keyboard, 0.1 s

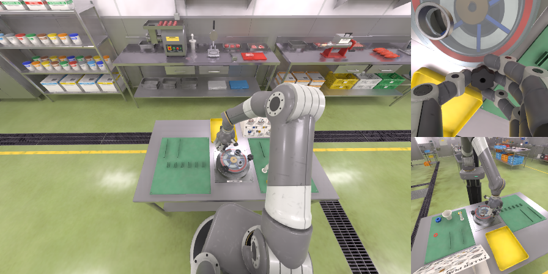R 129 797 521, 0 100 0, -88 0 -48, 30, tips 0 -22 174, 30 15 174, 0 31 178, -30 15 174. Base. Camera 911, 0 80 60, 100 0 0

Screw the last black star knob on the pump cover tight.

> a1 e4 x15 thumb 0 0 1
